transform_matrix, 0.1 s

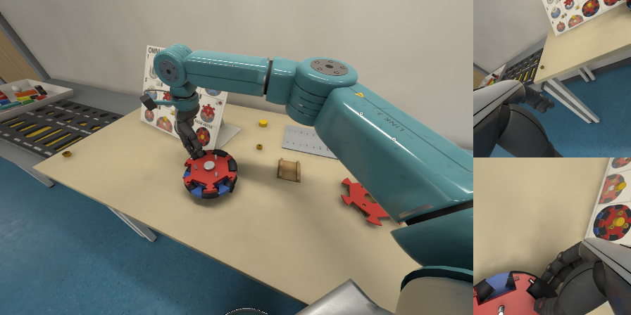R 560 -57 70, -55 -18 -82, 79 21 -57, 22, tips 15 27 125, 24 65 125, 7 65 126. L 313 440 173, 0 0 -100, -99 17 0, 96, tips 15 13 123, 24 -101 126, 6 -106 125. Base. Head -23 44. Camera 203 -31 382, 66 -27 -70, -38 -92 0
right matrix: -0.273 0.793 -0.545 0.560 0.962 0.207 -0.181 -0.057 -0.031 -0.574 -0.819 0.070; gripper: 0.022; thumb: 0.015 0.027 0.125; index: 0.024 0.065 0.125; middle: 0.007 0.065 0.126
left matrix: -0.170 -0.985 -0.002 0.313 -0.985 0.170 0.001 0.440 -0.001 0.002 -1.000 0.173; gripper: 0.096; thumb: 0.015 0.013 0.123; index: 0.024 -0.101 0.126; middle: 0.006 -0.106 0.125
base: 0.000 0.000 0.000
head: -0.394 0.773

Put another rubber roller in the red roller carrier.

right matrix: -0.274 0.793 -0.545 0.565 0.961 0.207 -0.182 -0.054 -0.031 -0.573 -0.819 0.079; gripper: 0.027; thumb: 0.015 0.024 0.125; index: 0.024 0.067 0.126; middle: 0.007 0.067 0.126
left matrix: -0.170 -0.985 -0.002 0.314 -0.985 0.170 0.001 0.440 0.000 0.002 -1.000 0.173; index: 0.024 -0.106 0.124
head: -0.391 0.773
